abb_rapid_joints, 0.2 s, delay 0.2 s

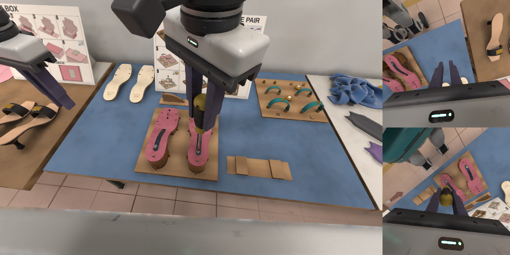R joints 111 15 -81 106 -66 98 -38, 331 -8 237, 0 0 -100, 75 66 0, 32. L joints 117 70 -103 108 102 -99 23, 410 360 180, 0 0 -100, 26 97 0, 19. Torso joints 360. Head 3 55. Camera 142 3 468, 57 3 -82, 5 -100 0
T_ROB_R: MoveAbsJ [111.1,15.3,-80.9,106.1,-66.3,98.0,-37.6], vmax, fine, tool0;
T_ROB_R: g_MoveTo 32.5;
T_ROB_L: MoveAbsJ [116.8,69.6,-102.7,107.6,102.3,-99.2,22.8], vmax, fine, tool0;
T_ROB_L: g_MoveTo 18.9;
Set_torso [359.7];
Set_head [2.8,54.9];

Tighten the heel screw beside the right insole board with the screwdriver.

T_ROB_R: MoveAbsJ [109.7,14.7,-78.9,105.7,-67.3,100.0,-78.9], vmax, fine, tool0;
T_ROB_R: g_MoveTo 0.1;
T_ROB_L: MoveAbsJ [117.1,69.6,-102.6,107.5,102.5,-99.5,22.8], vmax, fine, tool0;
Set_torso [357.7];
